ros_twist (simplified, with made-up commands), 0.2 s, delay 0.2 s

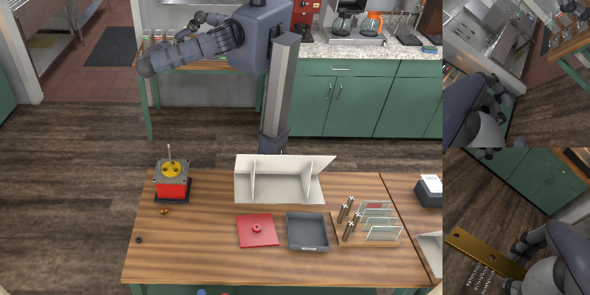R 600 -71 1125, 4 3 -100, 80 59 5, 18, tips 15 30 124, 23 63 125, 6 63 125, -10 43 56, -22 42 51. L 606 135 1126, 38 0 -93, -84 42 -34, 27, tips 16 -18 106, 16 -76 107, 6 -44 74, -10 -40 66, -21 -39 60. Base. Camera -762 1277 2000, 47 -60 -65, -78 -62 1

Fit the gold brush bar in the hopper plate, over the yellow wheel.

right_twist: {linear: {x: 0.000, y: 0.000, z: 0.000}, angular: {x: 0.00, y: 0.00, z: 0.00}}
right_gripper: {position: 0.003}
right_thumb: {thumb_x: 0.000, thumb_y: 0.000, thumb_z: 0.000}
right_index: {index_x: 0.000, index_y: 0.000, index_z: 0.000}
right_middle: {middle_x: 0.000, middle_y: 0.000, middle_z: 0.000}
right_ring: {ring_x: 0.000, ring_y: 0.000, ring_z: 0.000}
right_little: {little_x: 0.000, little_y: 0.000, little_z: 0.000}
left_twist: {linear: {x: 0.000, y: 0.000, z: 0.000}, angular: {x: 0.00, y: 0.00, z: 0.00}}
left_gripper: {position: 0.027}
left_thumb: {thumb_x: 0.000, thumb_y: 0.000, thumb_z: 0.000}
left_index: {index_x: 0.000, index_y: 0.000, index_z: 0.000}
left_middle: {middle_x: 0.000, middle_y: 0.000, middle_z: 0.000}
left_ring: {ring_x: 0.000, ring_y: 0.000, ring_z: 0.000}
left_little: {little_x: 0.000, little_y: 0.000, little_z: 0.000}
cmd_vel: {linear: {x: 0.000, y: 0.000}, angular: {z: 0.53}}
